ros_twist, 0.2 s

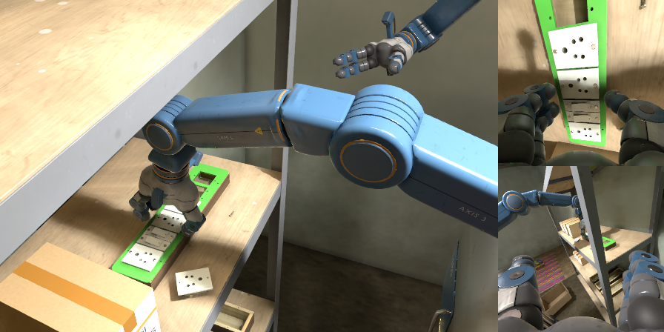R 429 -321 201, 42 90 -7, 85 -42 -33, 115, tips 0 -72 116, 15 70 117, -15 70 117. L 688 129 62, 18 -6 -98, -98 7 -18, 60, tips 0 41 116, 15 -41 118, -15 -41 118. Camera 317 678 674, 29 -74 -61, -93 -36 0

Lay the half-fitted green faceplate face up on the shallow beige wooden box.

right_twist: {linear: {x: 0.000, y: 0.000, z: 0.000}, angular: {x: 0.00, y: 0.00, z: 0.00}}
right_gripper: {position: 0.115}
right_thumb: {thumb_x: 0.000, thumb_y: 0.000, thumb_z: 0.000}
right_index: {index_x: 0.000, index_y: 0.000, index_z: 0.000}
right_middle: {middle_x: 0.000, middle_y: 0.000, middle_z: 0.000}
left_twist: {linear: {x: -0.154, y: 0.132, z: 0.005}, angular: {x: -0.67, y: 0.25, z: -1.06}}
left_gripper: {position: 0.059}
left_thumb: {thumb_x: 0.000, thumb_y: 0.000, thumb_z: 0.000}
left_index: {index_x: 0.000, index_y: 0.000, index_z: 0.000}
left_middle: {middle_x: 0.000, middle_y: 0.000, middle_z: 0.000}
